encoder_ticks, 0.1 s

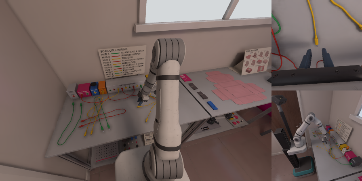R joints 11 32 119 33 38 -129, 510 -15 65, 1 34 -94, -100 1 0, 28. Torso joints 572. Base. Camera 3 132 727, 70 -16 -70, -22 -97 0
2178,2415,3399,2428,2477,582,28,572,0,0,2048

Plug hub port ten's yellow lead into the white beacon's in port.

2180,2420,3399,2430,2473,578,28,572,0,0,2048
